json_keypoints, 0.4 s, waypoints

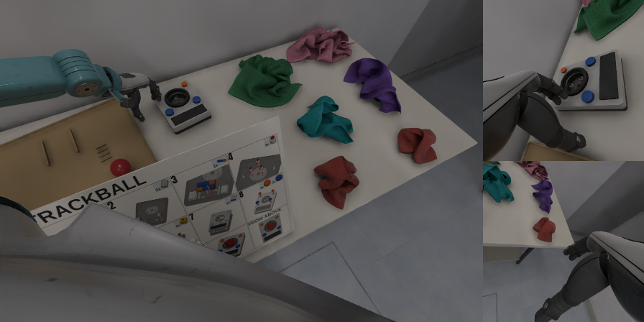R 391 -410 189, 0 0 -100, 100 0 0, 96, tips 15 -12 123, 21 106 124, 4 106 125. L 465 434 78, 1 0 -100, -100 -3 -1, 68, tips 15 -6 125, 24 -89 126, 6 -89 126. Base. Head 20 60. Camera 122 23 569, 47 17 -87, 34 -94 0
{"right": {"points": [391.3, -409.9, 308.9, 333.4, -409.8, 188.9, 449.4, -409.9, 189.0], "thumb": [15.0, -11.9, 123.1], "index": [21.2, 105.6, 124.2], "middle": [4.0, 106.2, 125.3]}, "left": {"points": [463.6, 434.1, 197.5, 421.1, 432.5, 77.0, 508.8, 435.3, 78.0], "thumb": [15.3, -6.4, 124.8], "index": [23.7, -89.3, 125.8], "middle": [6.3, -89.2, 125.5]}, "base": [0.0, 0.0, 0.000], "head": [0.349, 1.049]}

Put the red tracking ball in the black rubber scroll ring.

{"right": {"points": [391.5, -409.9, 308.7, 333.6, -410.0, 188.6, 449.6, -410.0, 188.7]}, "left": {"points": [417.7, 438.7, 198.2, 378.8, 455.3, 77.5, 460.0, 419.7, 79.0], "thumb": [15.3, -5.0, 124.8], "index": [24.0, -88.5, 125.7], "middle": [6.3, -89.4, 125.5]}, "base": [0.1, -0.1, 0.000], "head": [0.348, 1.051]}
